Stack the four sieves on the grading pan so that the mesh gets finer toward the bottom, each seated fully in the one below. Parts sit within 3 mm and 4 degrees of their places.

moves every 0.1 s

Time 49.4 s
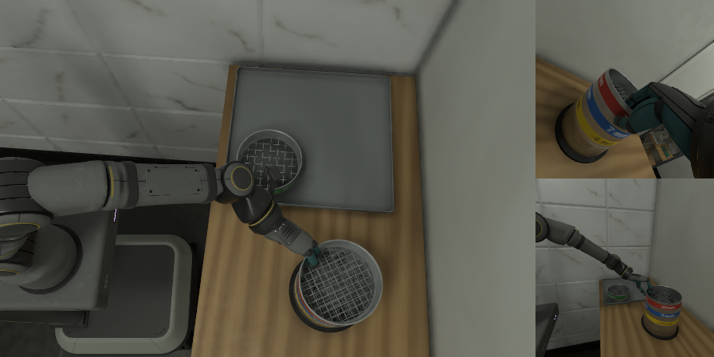C570 R517699283529593476571463440003t513531604i517547605m503547605e417628288

Rt500498500
Ri500502500m500503500
R500494499t500495501i500506500m500507500
R500484499t500489501i500512500m500512500
R497470504t500487501i500514500m500513500
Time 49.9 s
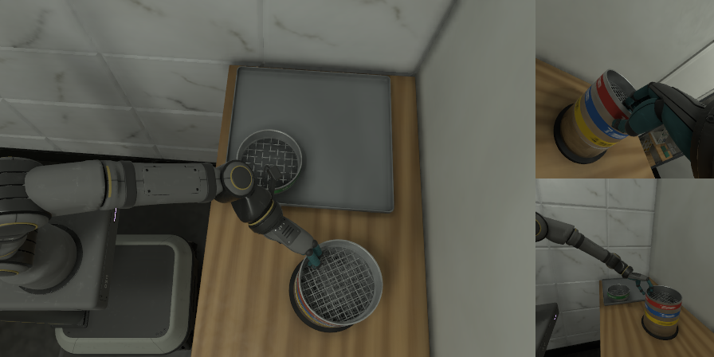C570 R517697283529593476571463440019t513524604i517555605m503556605e416628288

R494457513500499500500t500489500
R487458527m500505500
R480469542500498501500
R474487553500497501500
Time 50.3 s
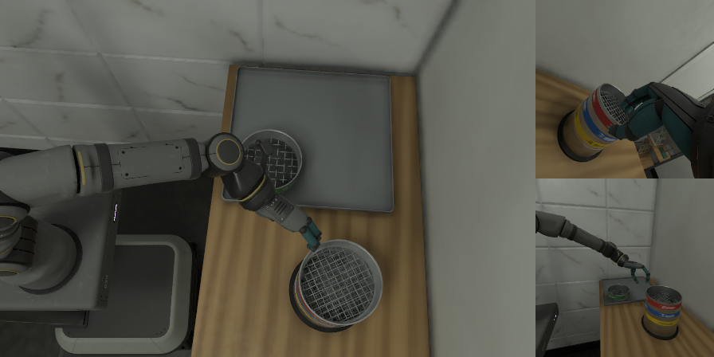C570 R513685292529593477572463441034t513516604i517563605m503563605e410625289

R471503558500496501500
R471513558501496501500
R471519557501496501500
R472522556501495501500
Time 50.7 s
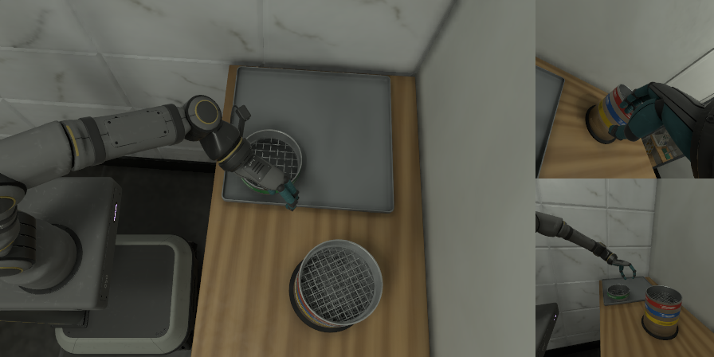C570 R503689311529593479574464444035t513516604i517563605m503563605e408624293

R472522555500495501500
R471523554500495501500
R470525555500495501500
R470527556501496501500
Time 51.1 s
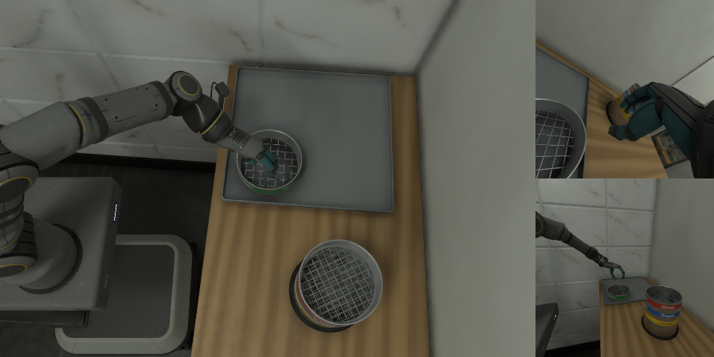C570 R495695327530593480577464448035t513516604i517563605m503563605e409625298

R472530557501496501500
R475532554501496501500
R477534549501496501500e512518530
R482532539
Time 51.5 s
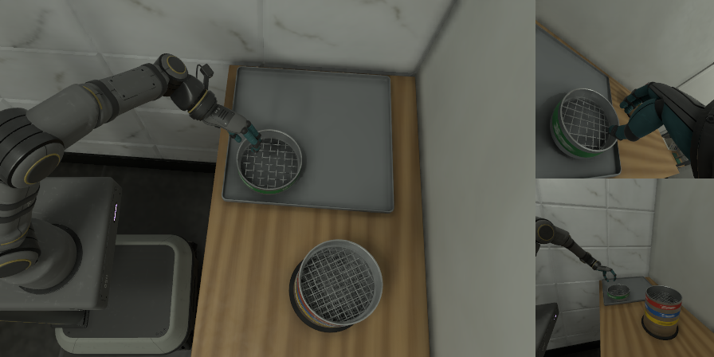C570 R486707347530594482580466451035t513516604i517563605m503563605e414631306

R488529526
R494522514500499500500
R498513506
hold
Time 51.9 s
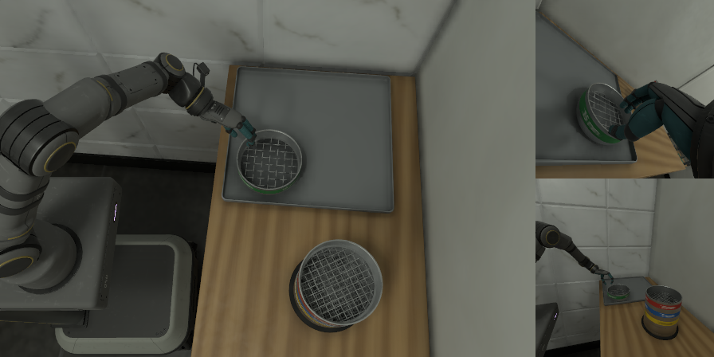C570 R483714352530594482581466452035t513516604i517563605m503563605e416635312

hold
hold
R500507499t500503500i500498500m500497500
R499515499500499500500t500508500i500492500m500492500
R499524499t500512500i500489500m500488500
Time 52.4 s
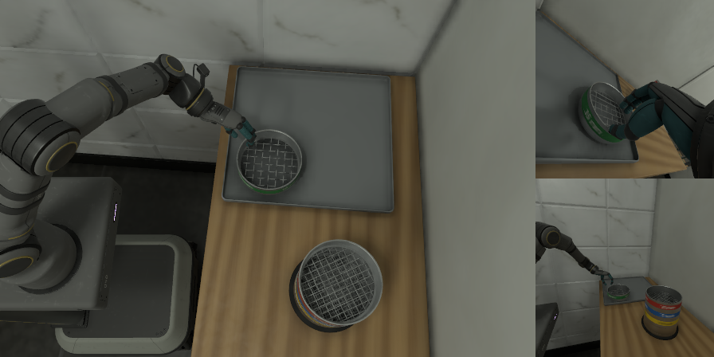C570 R483716353530594483581465452030t513518604i517561605m503560605e417636313

R499528499t500511500i500489500m500488500
R499528498t500509500i500491500m500495500
R499525498t500502500i500496500m500495500
R500518498t500503500i500497500
